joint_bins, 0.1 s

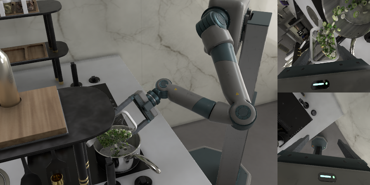R joints 111 12 -81 63 -77 111 -125, 675 -57 552, 0 0 -100, 0 -100 0, 128. L joints -47 39 37 136 -13 -75 -45, 304 724 232, 43 83 -35, -57 -5 -82, 103. Torso joints 914. Camera -174 1532 999, 36 -76 -54, -91 -42 -2

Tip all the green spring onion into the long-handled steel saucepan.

128 128 128 128 128 128 128 255 130 127 120 127 113 127 128 184 128
